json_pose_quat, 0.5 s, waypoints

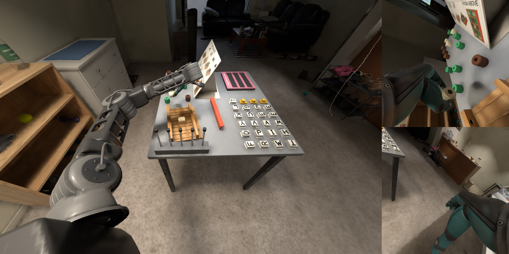R 433 -365 162, 0 0 -100, 100 0 0, 96, tips 15 -12 123, 21 106 124, 4 106 125, -13 107 122. L 406 715 116, -52 17 -83, -25 -97 -5, 17, tips 15 -24 124, 15 -68 125, 7 -44 63, -10 -42 56. Base. Head 63 49. Camera 195 70 561, 30 59 -75, 89 -45 0
{"right": {"position": [0.433, -0.365, 0.162], "rotation": [0.000, -0.707, -0.707, 0.000], "gripper": 0.096, "thumb": [0.015, -0.012, 0.123], "index": [0.021, 0.106, 0.124], "middle": [0.004, 0.106, 0.125], "ring": [-0.013, 0.107, 0.122]}, "left": {"position": [0.406, 0.715, 0.116], "rotation": [0.059, -0.951, 0.111, 0.282], "gripper": 0.017, "thumb": [0.015, -0.024, 0.124], "index": [0.015, -0.068, 0.125], "middle": [0.007, -0.044, 0.063], "ring": [-0.010, -0.042, 0.056]}, "base": [0.000, 0.000, 0.000], "head": [1.100, 0.850]}

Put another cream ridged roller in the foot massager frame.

{"left": {"position": [0.392, 0.678, 0.085], "rotation": [0.053, -0.927, 0.137, 0.346], "gripper": 0.002, "thumb": [0.016, -0.038, 0.121], "index": [0.017, -0.054, 0.122]}, "head": [1.098, 0.851]}
